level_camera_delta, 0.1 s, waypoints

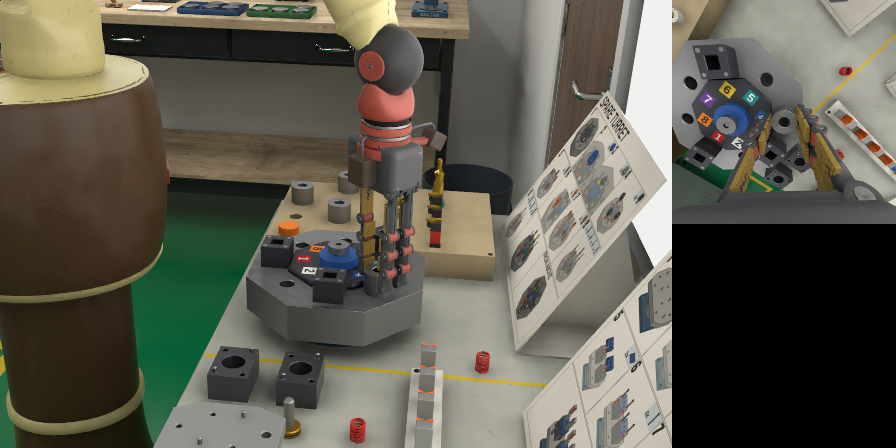R 68 501 985, 0 100 0, 61 0 -79, 39. Base. Camera 572, 1 41 91, 100 -2 0

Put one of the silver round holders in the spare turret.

R500502500500499499509 B500500500
